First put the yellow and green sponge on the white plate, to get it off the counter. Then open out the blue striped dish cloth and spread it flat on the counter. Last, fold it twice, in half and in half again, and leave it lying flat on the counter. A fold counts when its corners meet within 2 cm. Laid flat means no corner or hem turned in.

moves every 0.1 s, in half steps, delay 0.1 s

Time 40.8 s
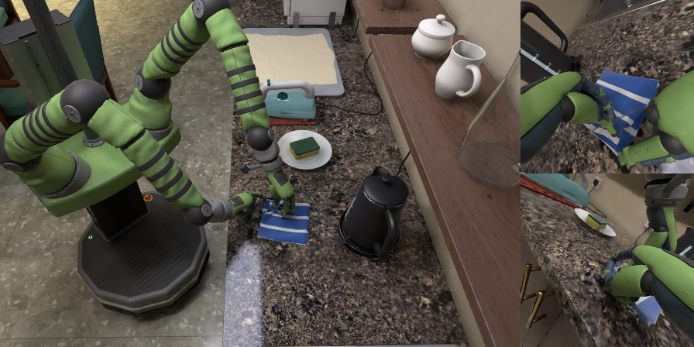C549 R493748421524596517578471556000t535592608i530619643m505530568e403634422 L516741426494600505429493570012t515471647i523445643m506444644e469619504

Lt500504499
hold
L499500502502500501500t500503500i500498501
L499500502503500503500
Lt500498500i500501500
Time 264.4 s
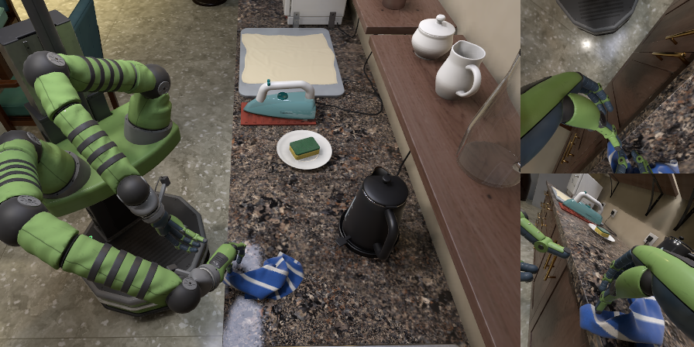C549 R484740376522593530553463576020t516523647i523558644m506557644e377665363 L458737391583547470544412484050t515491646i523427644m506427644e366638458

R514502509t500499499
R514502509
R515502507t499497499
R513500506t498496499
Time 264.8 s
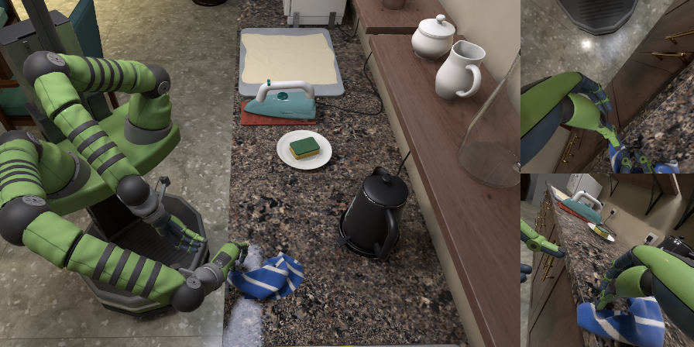C549 R486740376522593531553463576017t517526646i523558644m506557644e378665363 L458737391583547470544412484050t515491646i523427644m506427644e366638458

R512500507
hold
R505500504t498495499
hold
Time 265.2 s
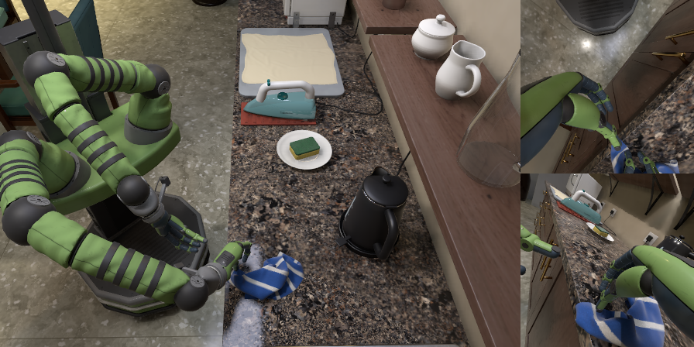C549 R487740377521593531553463576017t515526646i523558644m506557644e380666364 L458737391583547470544412484050t515491646i523427644m506427644e366638458

Rt498494499
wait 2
R503502503
R506502502t500494500
R509502502
R510502500
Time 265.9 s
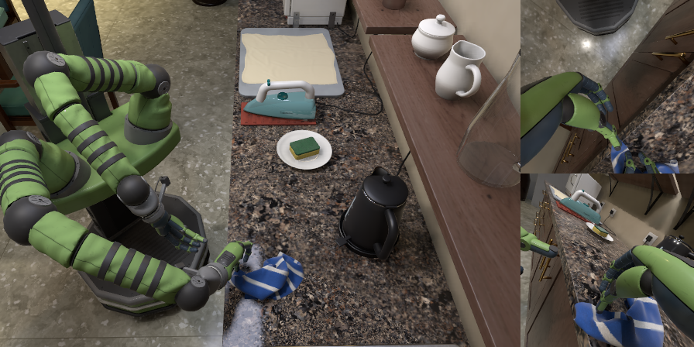C549 R488740377522593531553462576019t515524646i523558644m506557644e381667364 L458737391583547470544412484050t515491646i523427644m506427644e366638458

R512504502
R512504502t499497499
R512504502t499498499
R512504502t499499499
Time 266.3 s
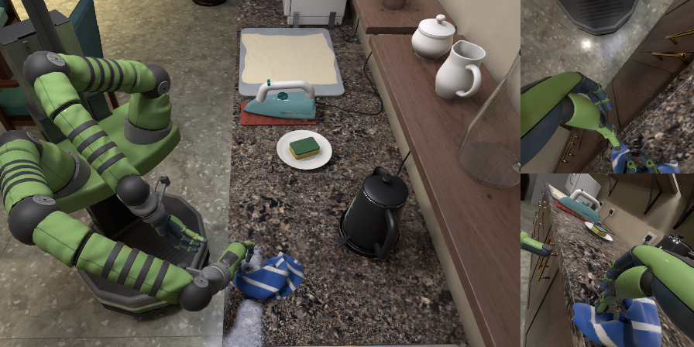C549 R490740376522593531553463576020t515522647i523558644m506557644e382668365 L458737391583547470544412484050t515491646i523427644m506427644e366638458

R512502502
R510502500
R506502502t499497499
R503502503
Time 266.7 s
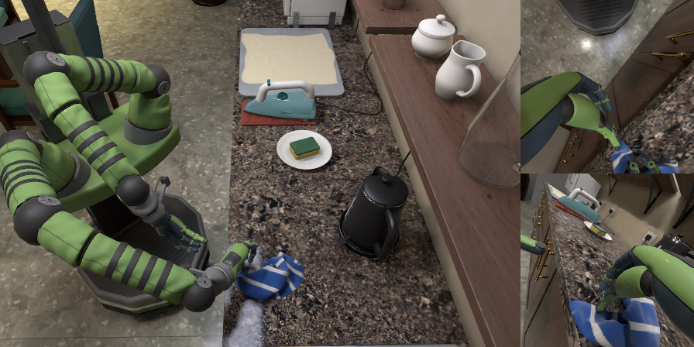C549 R492740376522593531553463576018t515525646i523558644m506557644e384669366 L458737391583547470544412484050t515491646i523427644m506427644e366638458

hold
hold
R499494504
R498488506t498496499
R495482506
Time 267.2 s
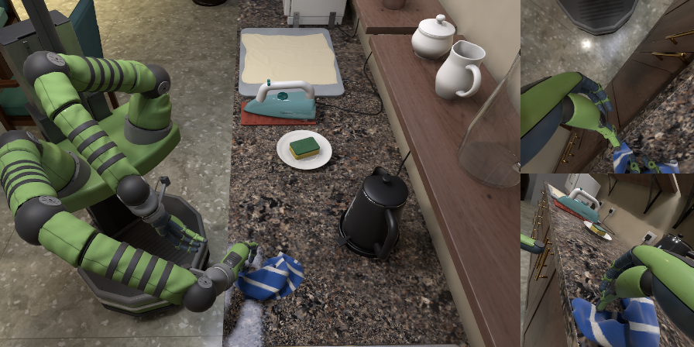C549 R492740376522593531553463576018t515525646i523558644m506557644e384669366 L458737391583547470544412484050t515491646i523427644m506427644e366638458

R492478506t499497500
R486480507t501499500
R484486507t501500500
R477490509
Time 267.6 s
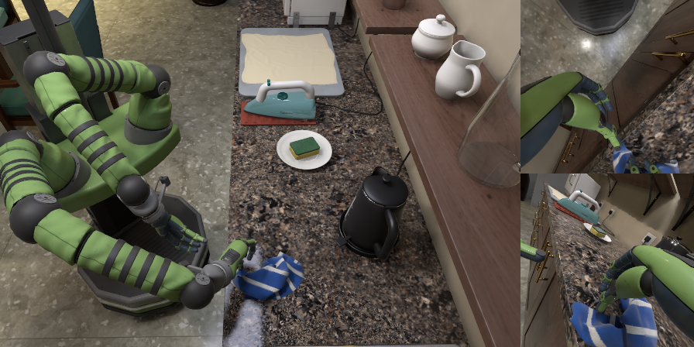C549 R490737377522593531553463576019t514524646i523558644m506557644e383667366 L458737391583547470544412484050t515491646i523427644m506427644e366638458

R471494510
R468494510
R470496509
R472498508
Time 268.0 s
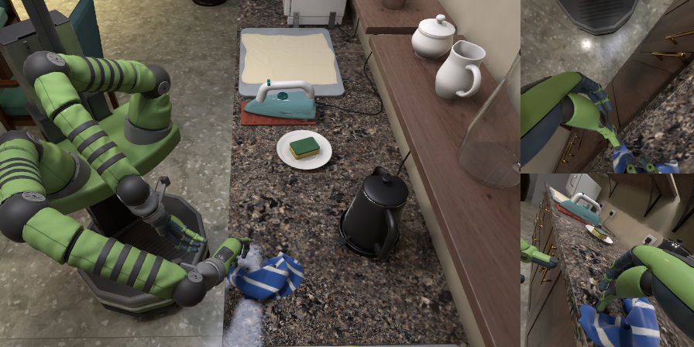C549 R486736378522593531553463576018t515524646i523558644m506557644e379664364 L458737391583547470544412484050t515491646i523427644m506427644e366638458

R479502506
R486508507
R492514506
R493520505
